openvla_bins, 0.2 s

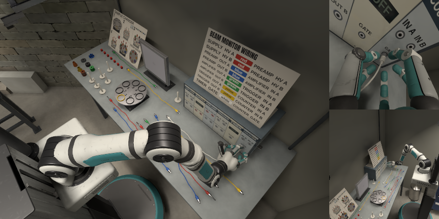R 377 218 1009, 73 -30 62, 60 72 -36, 42, tips 0 -29 146, 28 -9 146, 17 24 146, -17 24 146, -28 -9 146. Base. Camera 1064, -7 -56 -82

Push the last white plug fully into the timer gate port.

120 124 111 111 112 139 69 128 128 128 128 128 128 128 128 128 128 128 128 128 128 128 128 128 128
